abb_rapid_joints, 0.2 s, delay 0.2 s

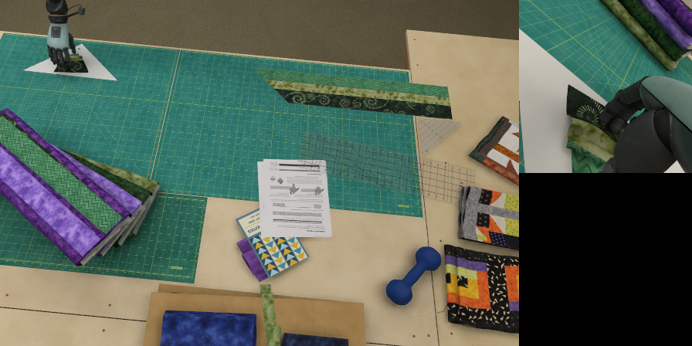R joints 61 28 45 -49 -43 -22, 396 -374 16, 1 -1 -100, 100 7 1, 59, tips 15 10 124, 24 84 126, 5 83 125, -14 84 122, -36 84 110. Torso joints 515. Base. Camera 1489 395 1296, -47 0 -88, -9 100 4
MoveAbsJ [61.5,27.8,45.3,-49.1,-43.0,-21.8], vmax, fine, tool0;
g_MoveTo 58.8;
Set_thumb [15.1,9.6,124.2];
Set_index [23.8,83.8,125.6];
Set_middle [5.0,83.0,125.2];
Set_ring [-14.1,83.8,121.7];
Set_little [-35.7,83.6,109.6];
Set_torso [515.0];
Set_base [0.0,0.0,0.0];

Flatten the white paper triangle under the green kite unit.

MoveAbsJ [61.0,28.0,45.9,-49.3,-43.7,-20.6], vmax, fine, tool0;
g_MoveTo 57.8;
Set_thumb [15.2,10.0,124.9];
Set_index [23.9,83.1,125.7];
Set_middle [5.0,84.5,125.5];
Set_ring [-13.9,84.0,121.7];
Set_little [-35.5,83.4,109.6];
Set_base [0.1,0.0,0.0];
